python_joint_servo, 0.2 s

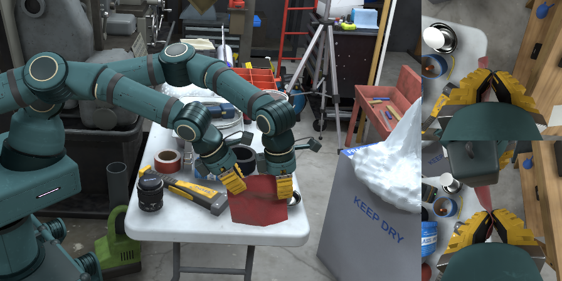R joints -70 89 -60 53 -115 -43 152, 571 395 176, 40 40 -82, 74 -67 3, 0. L joints 53 59 66 69 -82 77 -123, 647 476 161, 16 14 -98, 74 -67 3, 0. Torso joints 16. Camera 1095 -239 772, -60 62 -51, 70 72 4
right.servo_j([-1.228, 1.548, -1.050, 0.927, -2.006, -0.757, 2.652])
right.gripper.move(0.000)
left.servo_j([0.933, 1.033, 1.154, 1.198, -1.429, 1.337, -2.139])
left.gripper.move(0.000)
torso.move(0.016)

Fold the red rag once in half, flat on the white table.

right.servo_j([-1.219, 1.559, -1.040, 0.931, -1.978, -0.709, 2.662])
left.servo_j([0.920, 1.021, 1.128, 1.225, -1.492, 1.286, -2.131])
